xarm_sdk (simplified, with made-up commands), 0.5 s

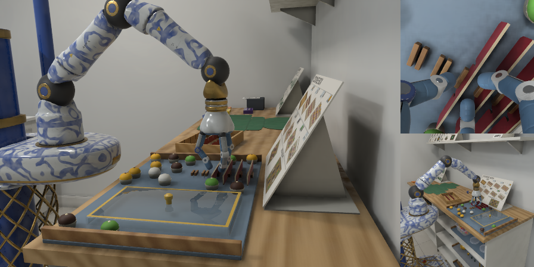R 587 -99 38, 0 0 -100, 100 -3 0, 30, tips 0 -23 146, 19 11 146, -20 12 146. Base. Camera 729 -1019 307, -20 96 -19, 98 19 -4
arm.set_servo_cartesian([586.7, -98.7, 37.5, 179.8, 0.2, 88.4])
arm.set_gripper_position(177)
arm.move_thumb(0.0, -23.0, 146.2)
arm.move_index(19.4, 11.0, 146.2)
arm.move_middle(-19.8, 11.8, 146.2)
base.move(0.0, 0.0, 0.0)

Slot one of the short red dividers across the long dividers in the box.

arm.set_servo_cartesian([586.6, -99.6, 32.5, 179.8, 0.2, 88.4])
arm.set_gripper_position(169)
arm.move_thumb(0.0, -21.1, 146.2)
arm.move_index(17.6, 10.0, 146.2)
arm.move_middle(-18.3, 10.9, 146.2)
base.move(0.1, -0.2, 0.0)
